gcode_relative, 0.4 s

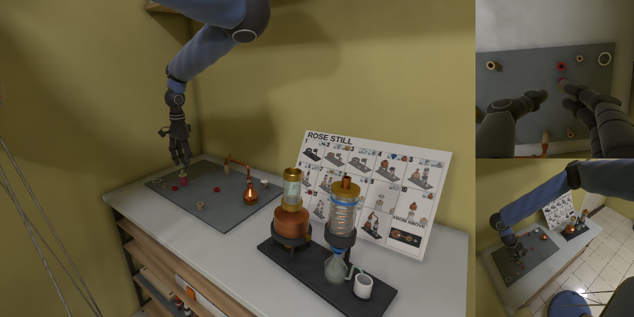R 662 71 134, 0 3 -100, 18 98 3, 26, tips 0 -24 176, 15 24 177, -15 24 177. Base. Camera 102 -747 535, 68 62 -38, 65 -75 -5

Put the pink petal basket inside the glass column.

G91 G1 X6.3 Y20.9 Z-11.3 A0.3 B0.2 C0.4 S27.6
M100 (thumb) 0.0 0.4 -0.5
M100 (index) 0.0 -0.5 0.0
